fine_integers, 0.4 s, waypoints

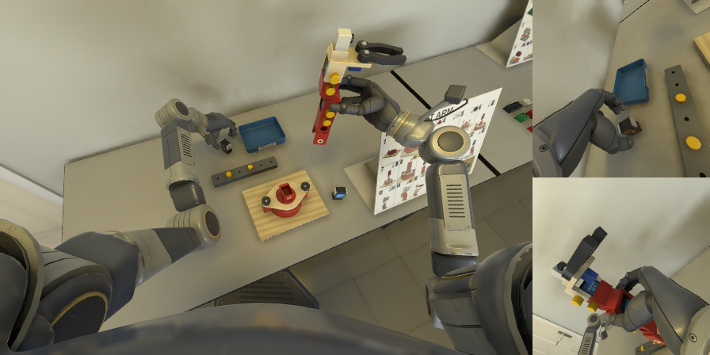R 498 -132 1095, 2 100 1, 100 -2 -1, 42, tips 15 15 124, 24 72 125, 6 72 126, -10 43 56, -22 42 51. L 595 166 804, 3 -2 -100, -76 65 -4, 52, tips 15 -13 125, 24 -81 126, 7 -80 125, -10 -40 66, -21 -39 59. Base. Head 2 61. Camera 100 1 1439, 48 2 -88, 3 -100 0
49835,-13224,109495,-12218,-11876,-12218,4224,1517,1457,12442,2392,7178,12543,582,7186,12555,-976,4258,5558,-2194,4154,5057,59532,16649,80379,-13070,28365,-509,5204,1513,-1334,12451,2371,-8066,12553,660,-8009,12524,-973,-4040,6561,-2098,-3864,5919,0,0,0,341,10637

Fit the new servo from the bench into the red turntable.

49866,-13176,109496,-12214,-11869,-12224,2802,2072,5360,11339,2134,5199,12047,509,5416,11929,-985,4278,5532,-2125,4063,5137,51604,14378,83379,-13669,27123,-2758,5195,1521,-1342,12453,2368,-8073,12551,653,-7997,12517,-979,-4042,6553,-2112,-3881,5879,-8,28,1,343,10637
